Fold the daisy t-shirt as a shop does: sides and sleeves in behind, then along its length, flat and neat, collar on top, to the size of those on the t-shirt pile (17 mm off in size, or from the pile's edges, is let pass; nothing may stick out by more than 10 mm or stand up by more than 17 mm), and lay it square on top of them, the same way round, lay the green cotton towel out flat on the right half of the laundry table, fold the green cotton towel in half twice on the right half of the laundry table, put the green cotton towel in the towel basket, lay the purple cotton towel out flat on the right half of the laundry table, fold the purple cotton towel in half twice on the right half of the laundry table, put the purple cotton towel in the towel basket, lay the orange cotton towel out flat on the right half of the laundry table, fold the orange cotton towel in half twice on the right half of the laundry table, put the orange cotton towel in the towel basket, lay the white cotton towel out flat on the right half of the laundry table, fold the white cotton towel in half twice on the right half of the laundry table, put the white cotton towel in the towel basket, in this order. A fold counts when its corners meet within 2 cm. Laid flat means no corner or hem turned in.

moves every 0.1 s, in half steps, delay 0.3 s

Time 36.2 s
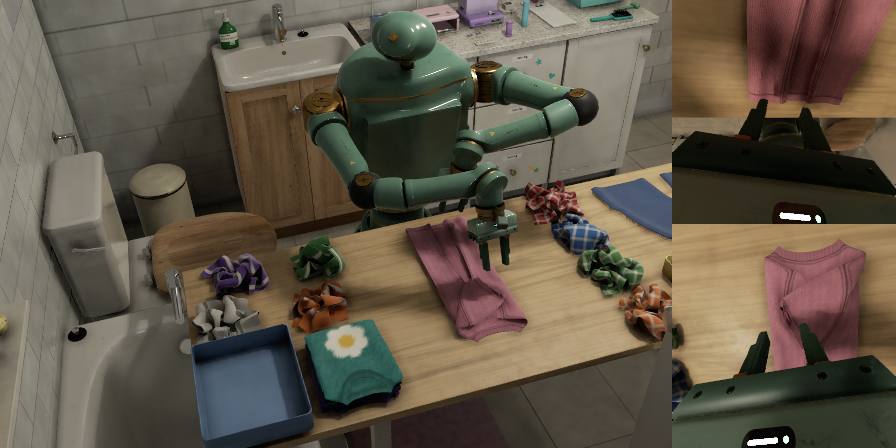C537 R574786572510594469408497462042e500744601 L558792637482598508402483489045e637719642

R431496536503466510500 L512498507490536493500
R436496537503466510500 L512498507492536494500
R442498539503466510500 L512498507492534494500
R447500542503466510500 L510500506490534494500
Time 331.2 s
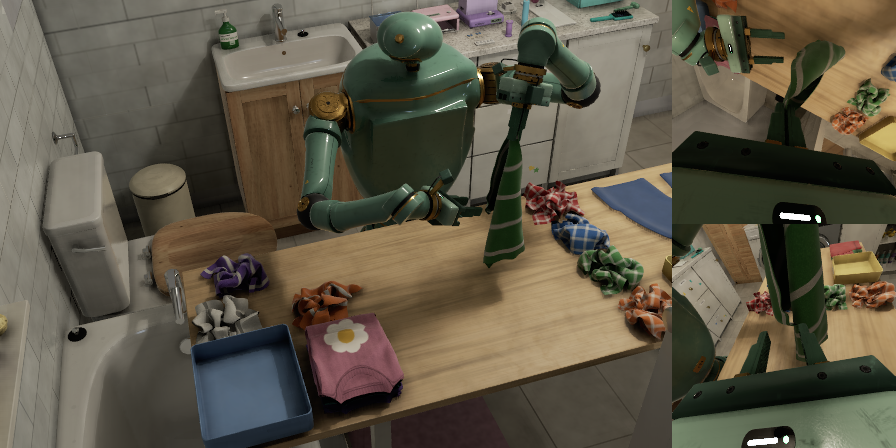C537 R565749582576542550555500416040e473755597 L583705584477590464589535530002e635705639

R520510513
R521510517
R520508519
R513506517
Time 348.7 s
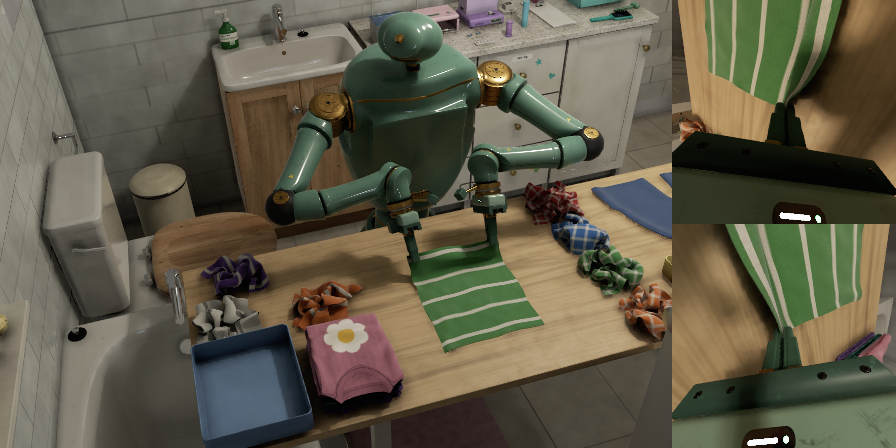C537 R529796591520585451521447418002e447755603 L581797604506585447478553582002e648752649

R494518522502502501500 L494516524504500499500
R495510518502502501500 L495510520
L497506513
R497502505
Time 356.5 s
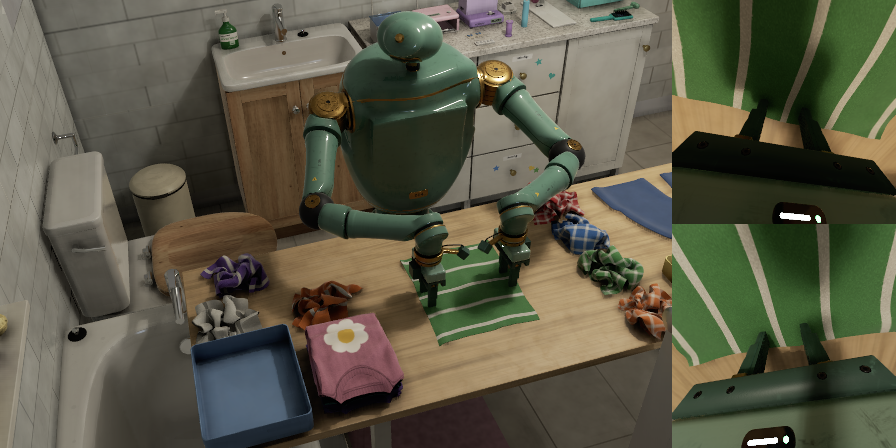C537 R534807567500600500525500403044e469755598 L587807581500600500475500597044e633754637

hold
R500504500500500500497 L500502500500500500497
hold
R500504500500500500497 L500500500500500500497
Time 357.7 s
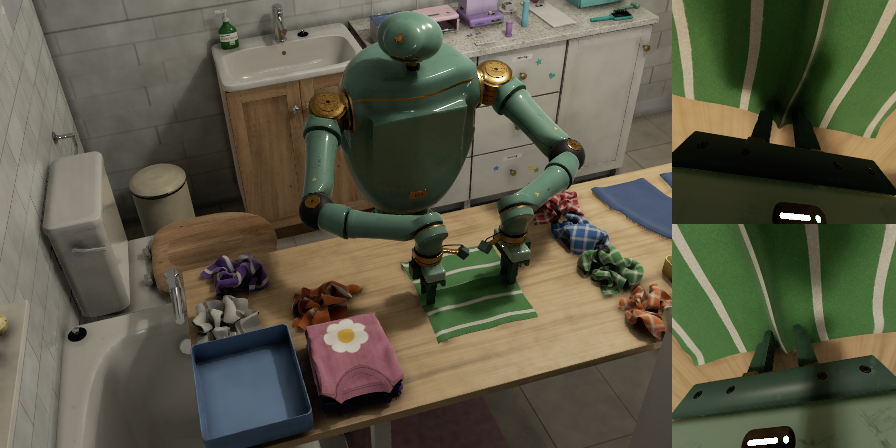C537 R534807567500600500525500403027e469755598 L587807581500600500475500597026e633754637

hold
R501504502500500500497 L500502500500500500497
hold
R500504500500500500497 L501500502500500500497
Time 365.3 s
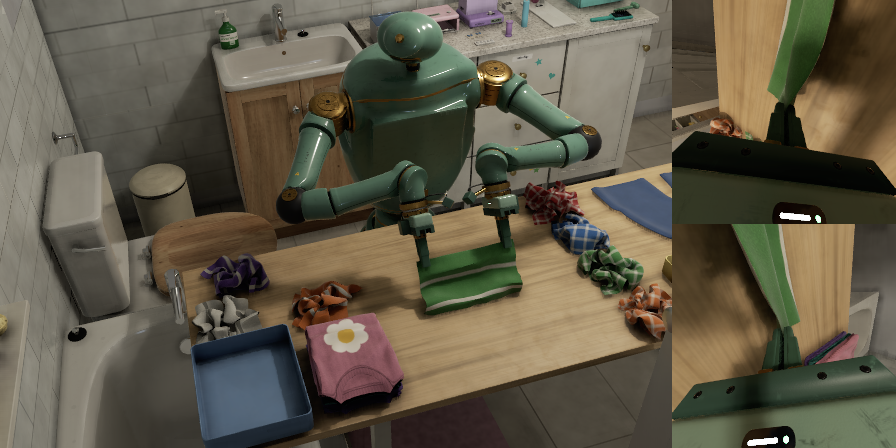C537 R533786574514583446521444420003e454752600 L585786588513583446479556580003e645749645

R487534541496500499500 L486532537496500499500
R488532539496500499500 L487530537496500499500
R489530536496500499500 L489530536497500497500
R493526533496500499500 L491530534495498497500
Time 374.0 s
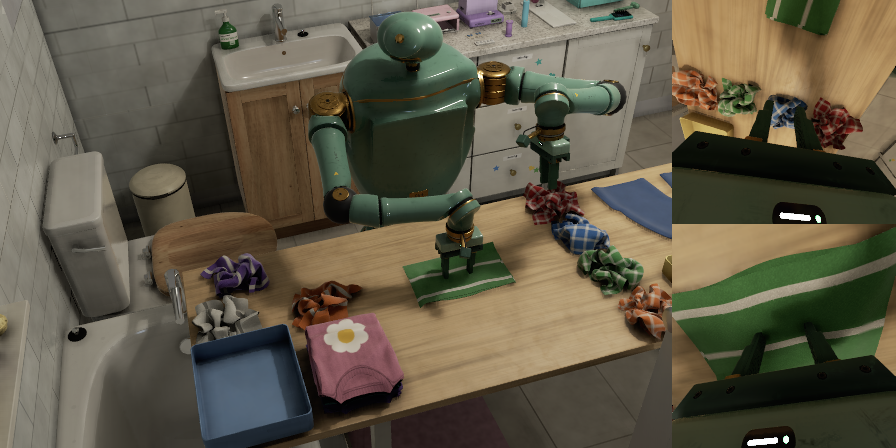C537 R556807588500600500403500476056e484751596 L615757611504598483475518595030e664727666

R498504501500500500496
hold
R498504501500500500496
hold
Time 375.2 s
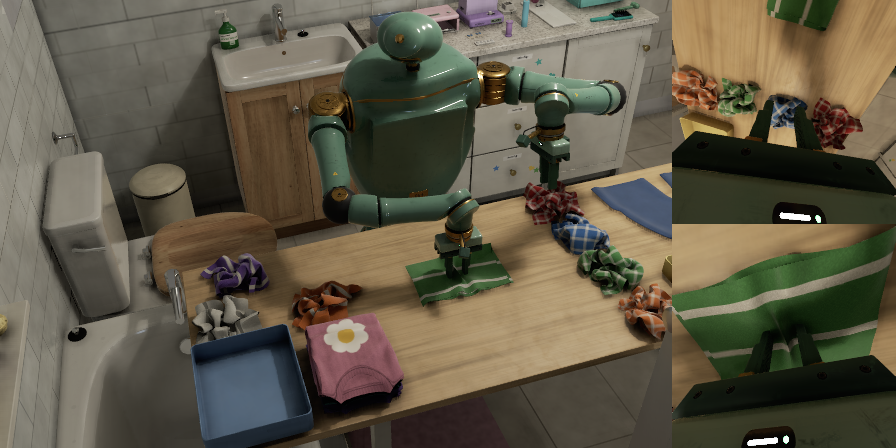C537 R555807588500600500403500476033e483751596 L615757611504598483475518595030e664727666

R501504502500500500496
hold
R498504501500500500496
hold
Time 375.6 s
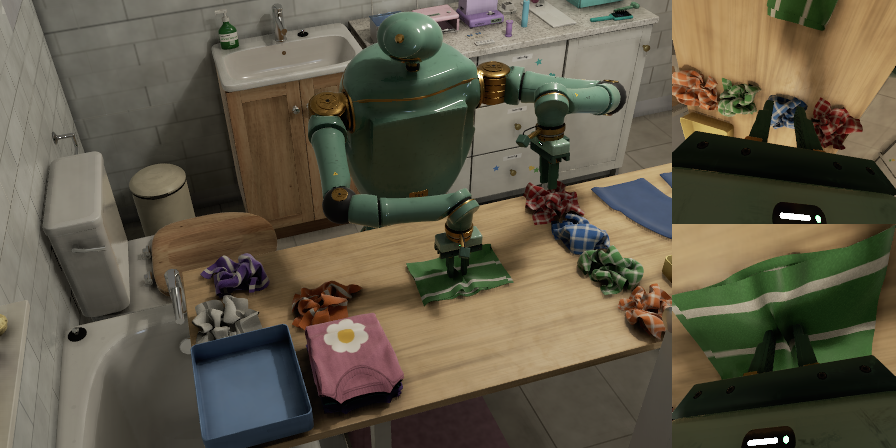C537 R555807588500600500403500476026e484751596 L615757611504598483475518595030e664727666

R501504502500500500496
Re503510503
R501504502500500500496
hold
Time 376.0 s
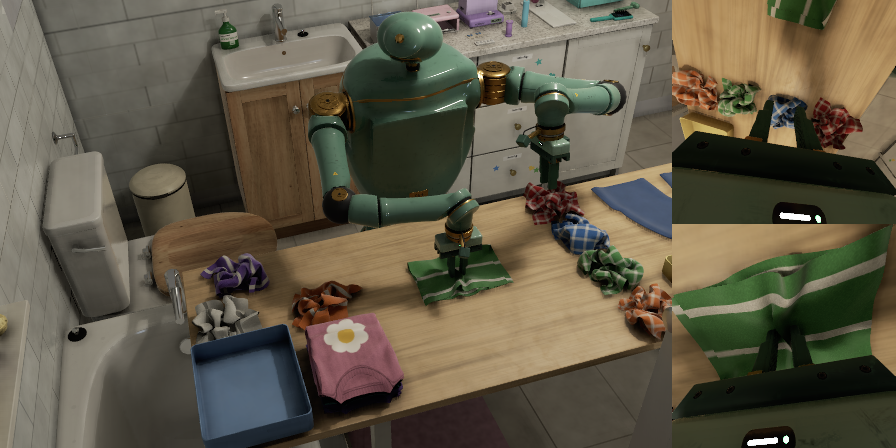C537 R555807588500600500403500476019e483751596 L615757611504598483475518595030e664727666

R501504502500500500497
hold
R501504502502500499497
hold
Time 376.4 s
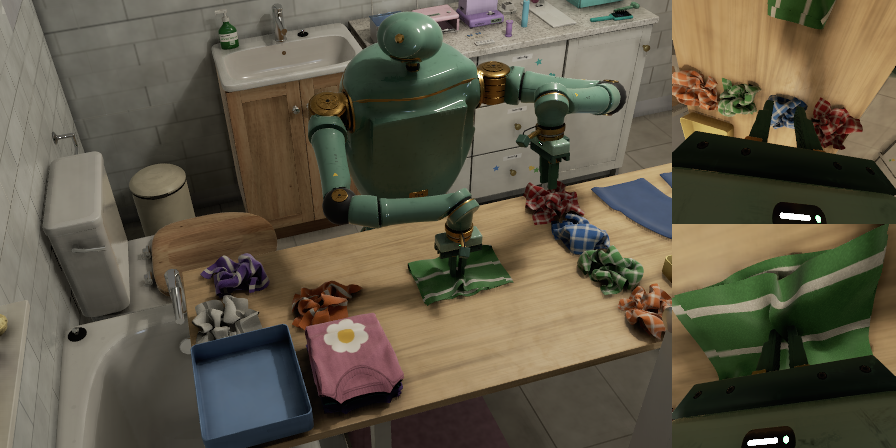C537 R555807588500600500403500476012e484752596 L615757611504598483475518595030e664727666

R499504502500500500497
hold
hold
hold
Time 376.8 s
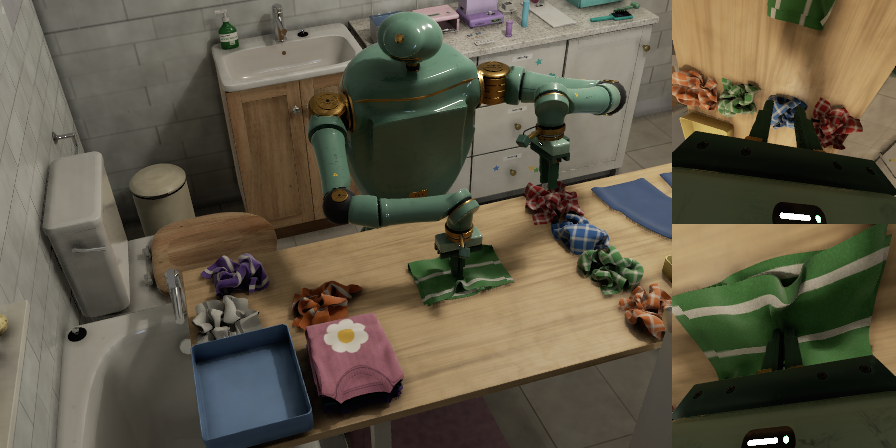C537 R555807588500600500403500476004e484752596 L615757611504598483475518595030e664727666

hold
R501504502500500500506
hold
hold
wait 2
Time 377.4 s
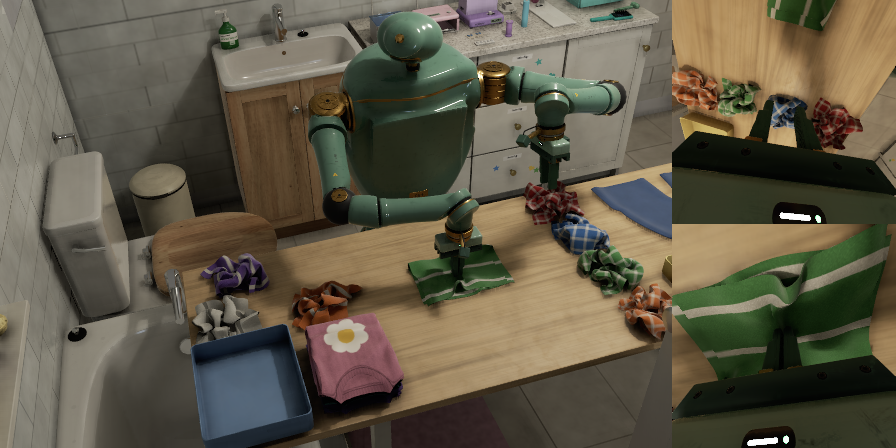C537 R555807588500600500403500476002e484752596 L615757611504598483475518595030e664727666

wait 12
R498504501502500499518
hold
hold
hold
hold
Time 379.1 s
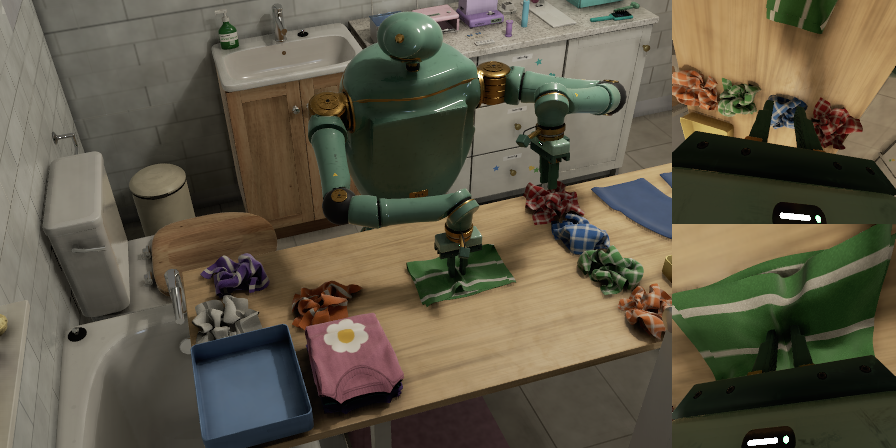C537 R555807588500600500403501476020e483752596 L615757611504598483475518595030e664727666

hold
R500502500501500502520
hold
hold
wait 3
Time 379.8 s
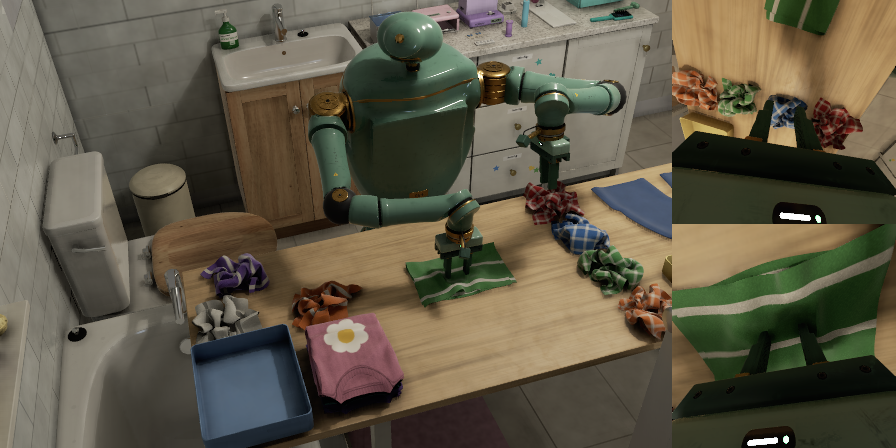C537 R555807588500600501403500476040e484752596 L615757611504598483475518595030e664727666

R499504502500500500518
hold
hold
R501502502500500500500
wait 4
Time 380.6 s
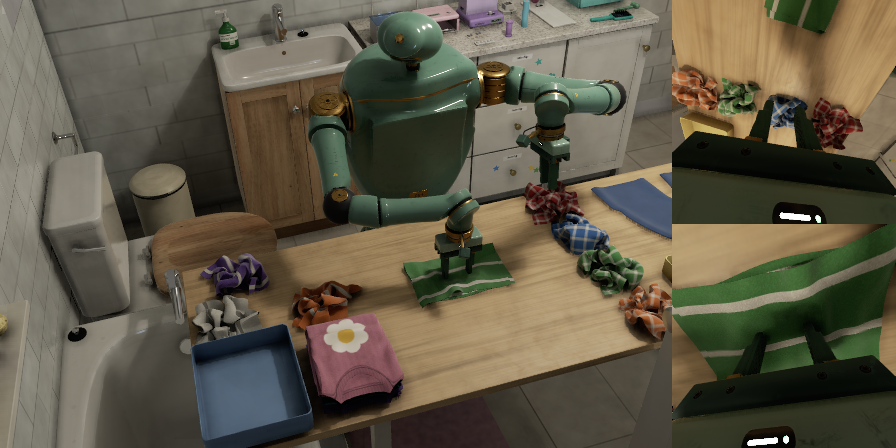C537 R555807588500600500403500476057e484752596 L615757611504598483475518595030e664727666

R499494502
R499486502
R499480502
R499478504
R501486502
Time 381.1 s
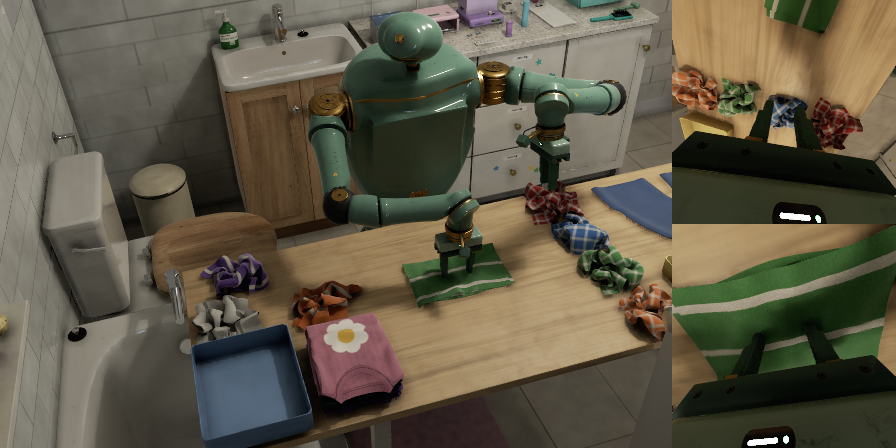C537 R555806588500600500403500476058e484751596 L615757611504598483475518595030e664727666

hold
hold
hold
R497494513498500499512
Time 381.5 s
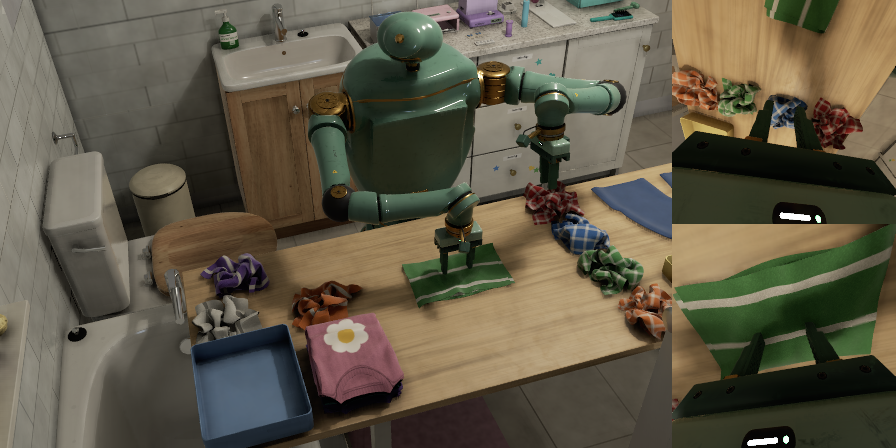C537 R555803589500600500403500476058e483749595 L615757611504598483475518595030e664727666

R494490524
R487488537496500499500
R484492546496500499500
R483498550
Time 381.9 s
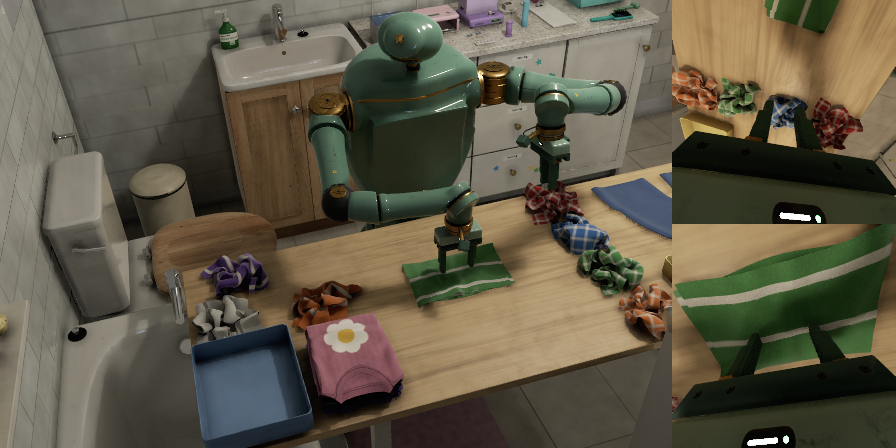C537 R555802590500600499403500476070e483749595 L615757611504598483475518595030e664727666

R486504547
R492512531
R497518513
R499518504e502520506
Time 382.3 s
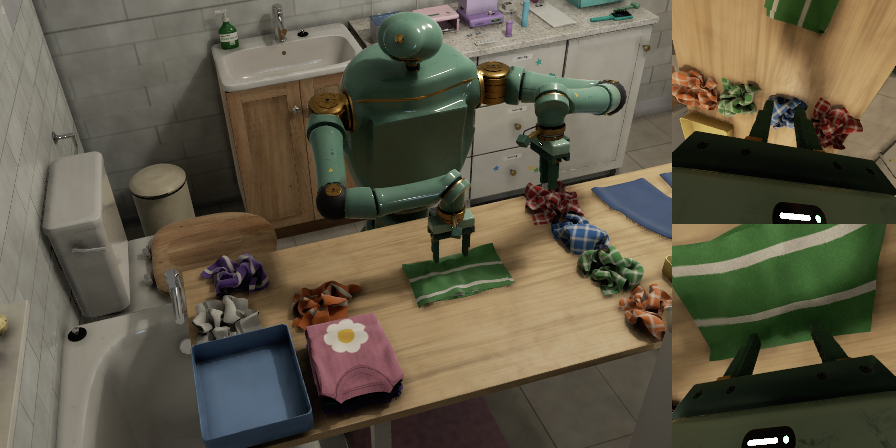C537 R552801600501600497403500476070e480747595 L615757611504598483475518595030e664727666

R499516502
R501514502
R500512500
R500508500
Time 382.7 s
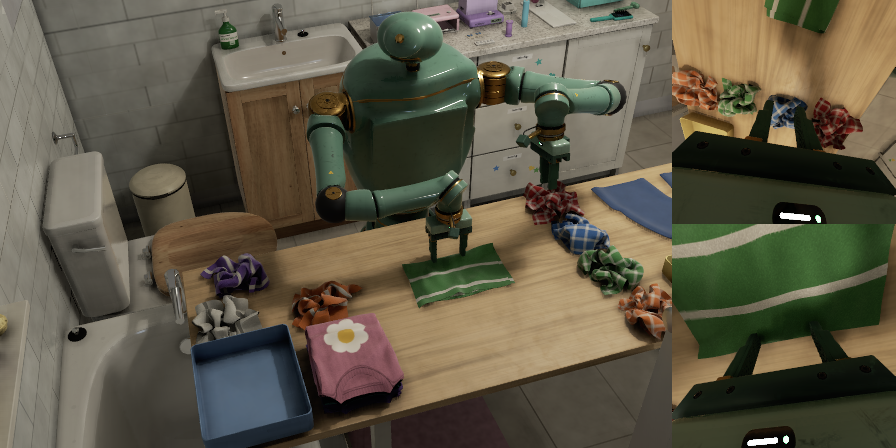C537 R551805602501600497403500476070e479749595 L615757611504598483475518595030e664727666

R500506500
hold
hold
hold
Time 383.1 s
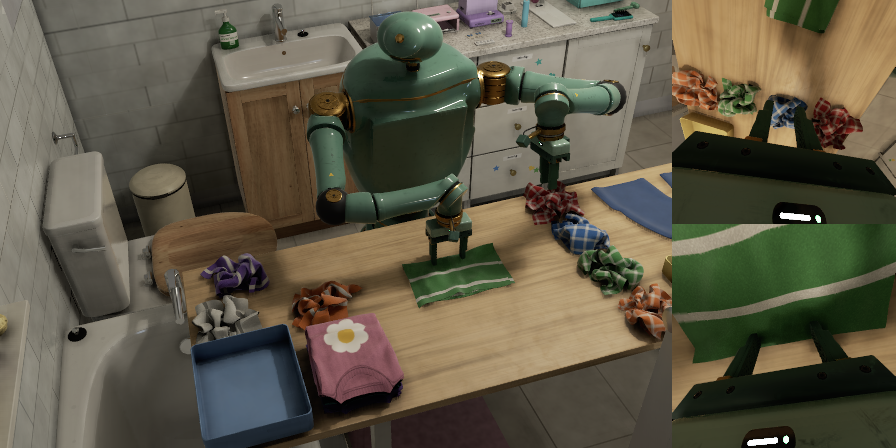C537 R552807602501600497403500476070e479751596 L615757611504598483475518595030e664727666

R500504500498500501496
hold
R498504501500500500496
hold
R498504501500500500496
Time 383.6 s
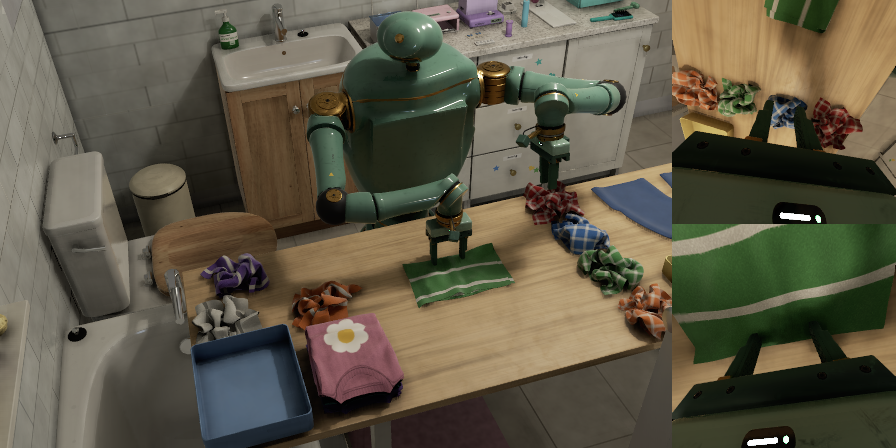C537 R552807602501600497403500476066e480751596 L615757611504598483475518595030e664727666

hold
R498504501500500500496
hold
R500504500500500500496
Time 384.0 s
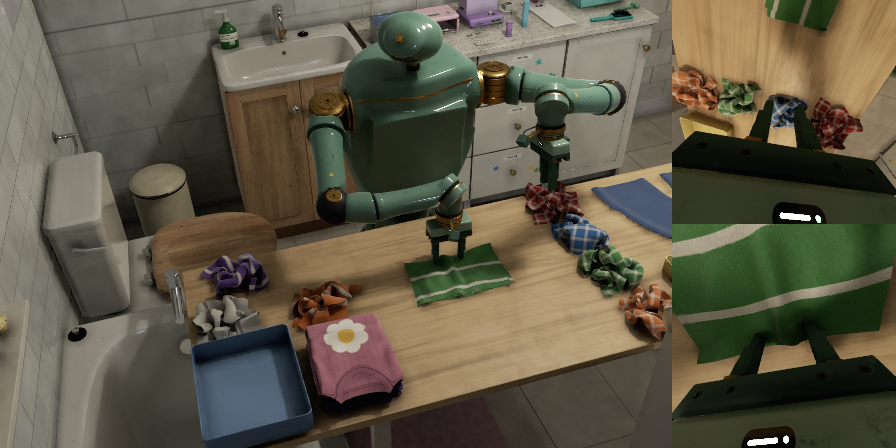C537 R552807602501600497403500476058e480751596 L615757611504598483475518595030e664727666

hold
R498504501500500500496
hold
R498504501500500500496
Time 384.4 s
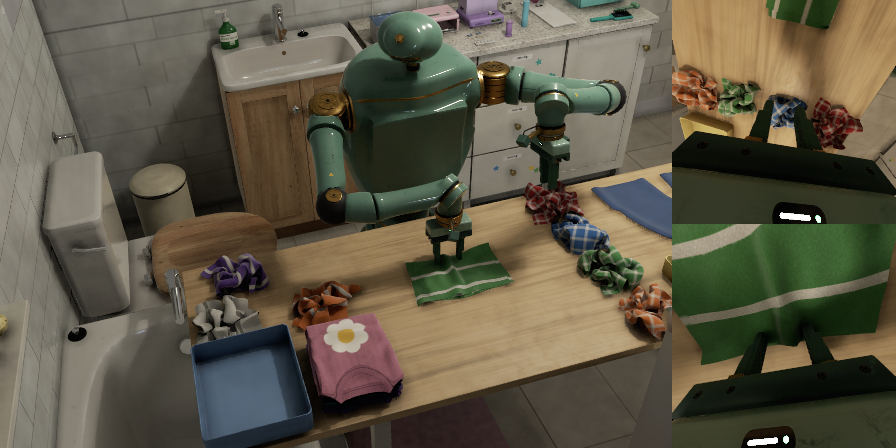C537 R552807602501600497403500476050e479751596 L615757611504598483475518595030e664727666

hold
R501504502500500500496
hold
R498504501500500500496
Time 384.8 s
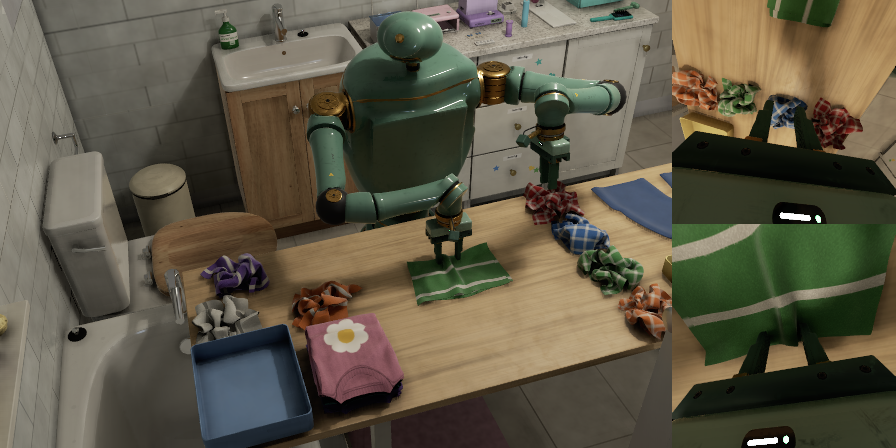C537 R552807602501600497403500476043e479751596 L615757611504598483475518595030e664727666

hold
R498504501500500500496
hold
R500504500500500500496
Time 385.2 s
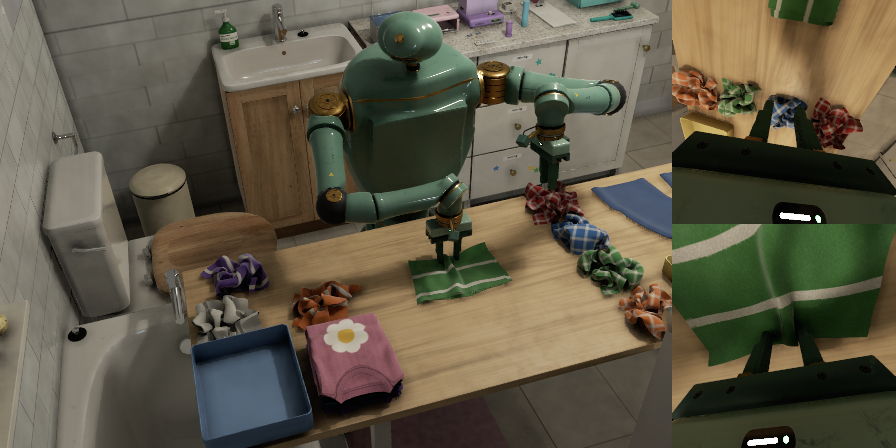C537 R552807603501600497403500476035e479751596 L615757611504598483475518595030e664727666

hold
R498504501500500500496
hold
R498504501500500500496
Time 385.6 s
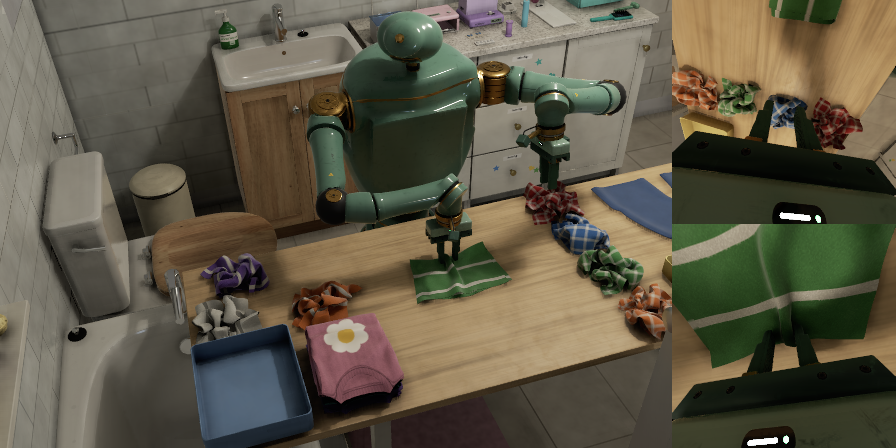C537 R552807602501600497403500477028e479751596 L615757611504598483475518595030e664727666

hold
R500504500501500502496
hold
R500504500498500501496
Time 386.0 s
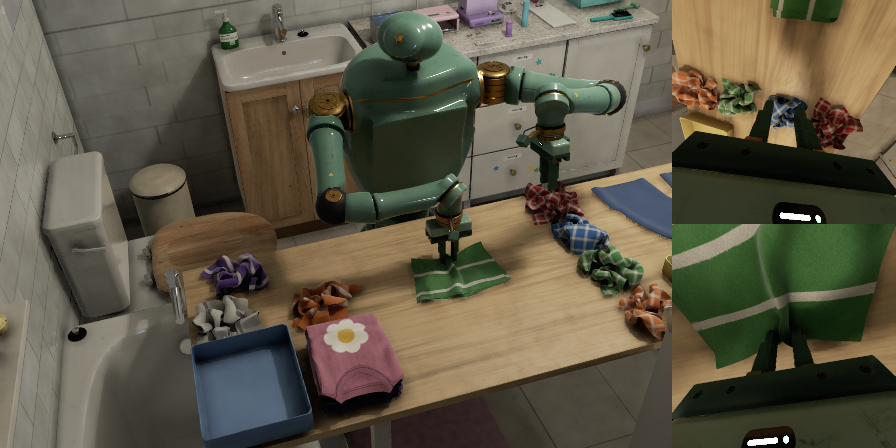C537 R552807602501600497403501477020e479751596 L615757611504598483475518595030e664727666

hold
R498504501500500500497
hold
R498504501500500500497
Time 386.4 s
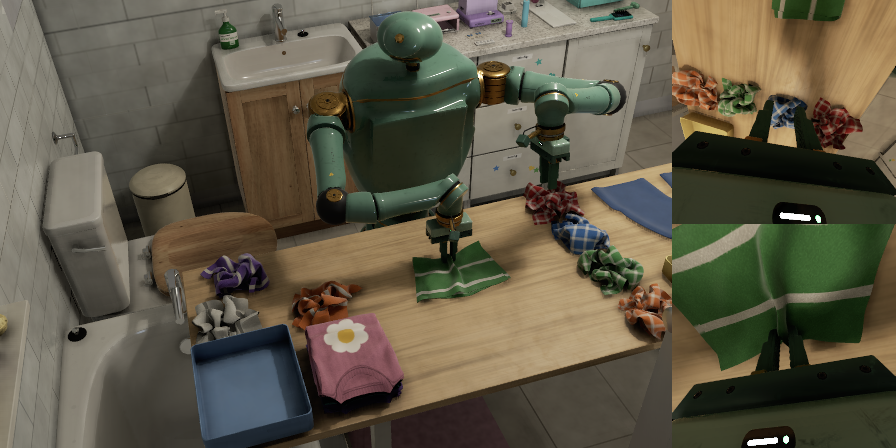C537 R552807602501600497403500477013e480751596 L615757611504598483475518595030e664727666

hold
R498504501500500500497
hold
hold
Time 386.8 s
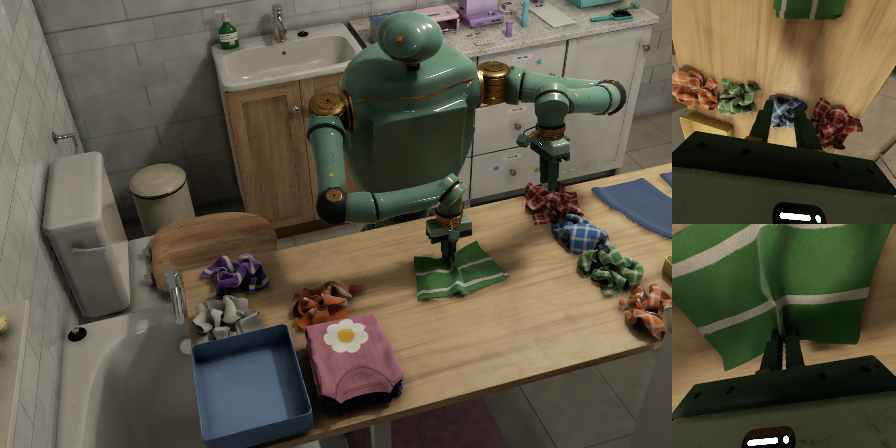C537 R552807602501600497403500477006e479751596 L615757611504598483475518595030e664727666

hold
hold
R498504501501500502506
hold
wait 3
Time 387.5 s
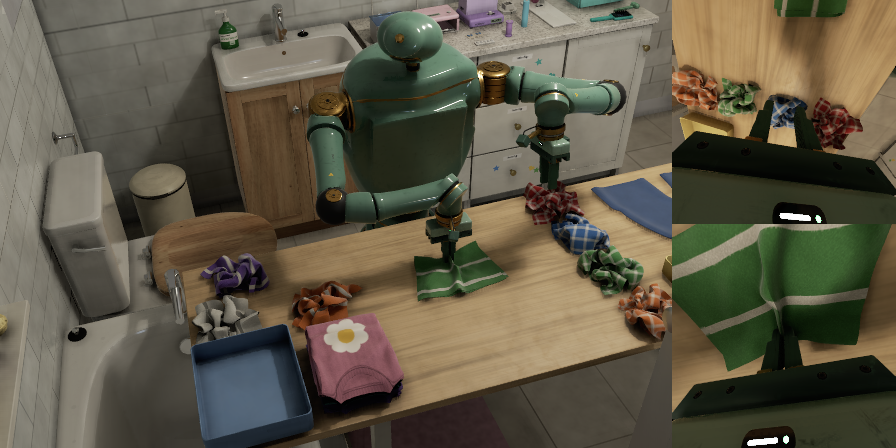C537 R552807602501600497403500477004e479751596 L615757611504598483475518595030e664727666

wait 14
R500502500498500499500 L492500492502508499530
R500500500496500499500 L485500483504516499500
R498496501493500498500 L478502475505524496500e479510462
R498492501491500498500 L473502470505532496500
R500492500489498499500 L468502467505536496500
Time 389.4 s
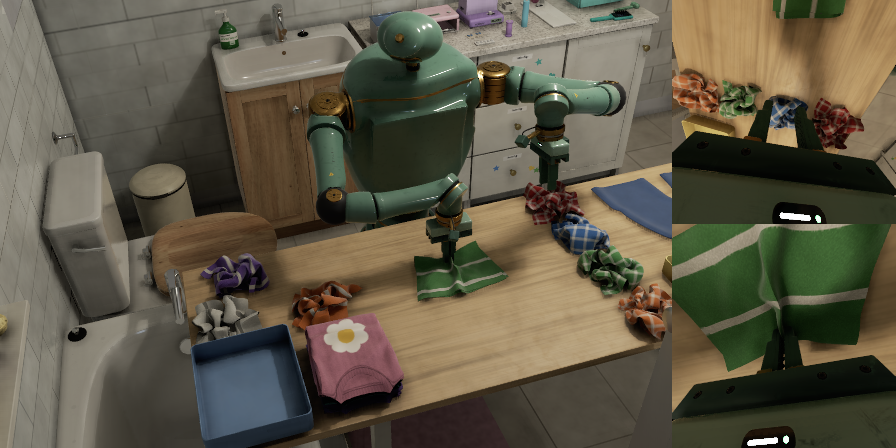C537 R552807602501600496403500477004e479751596 L614757610503599484479517596047e663727665

R502492499489498497500 L466502468505534496500
R502492501491500496500 L462504469506534498500
R501492502491500498500 L460502470506534498500e471498462
R501490502491500498500 L460504470503534497500e466496462
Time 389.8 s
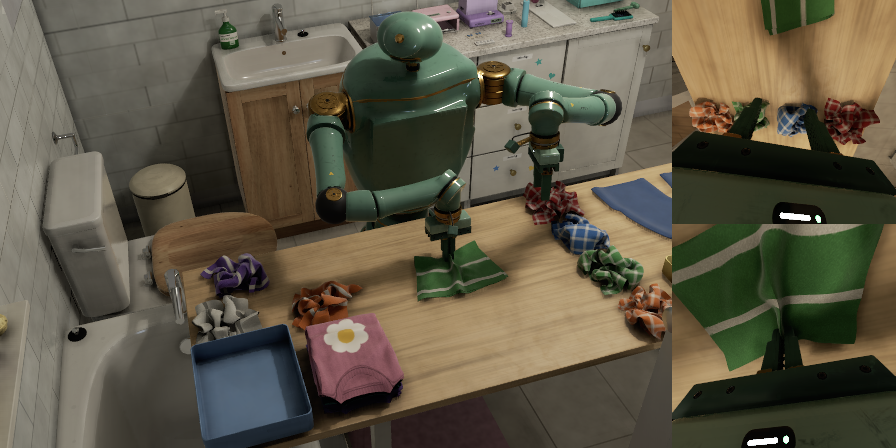C537 R552806602502599489403500476004e479750595 L608758604502599487503513599060e658729656

R501490502491500496500 L461506471503534497500e467498464
R501490502491500496500 L458506470506536498500e463498463
R500490500491500498500 L458506468506536498500e461500463
R501488498491500498500 L458506470502534499500
